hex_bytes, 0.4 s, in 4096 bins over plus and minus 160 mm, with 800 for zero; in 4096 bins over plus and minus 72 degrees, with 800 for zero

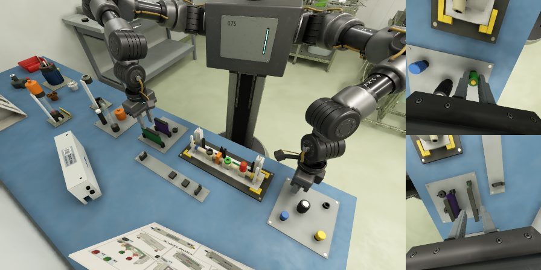R -236 504 543, 0 100 0, -56 0 -83, 30. L 281 591 308, 0 100 0, 56 0 83, 20. Base. Camera 623, -3 73 68, 100 4 0

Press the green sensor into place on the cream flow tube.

800800800800800800BAD8767E9501800800800E7D800800800
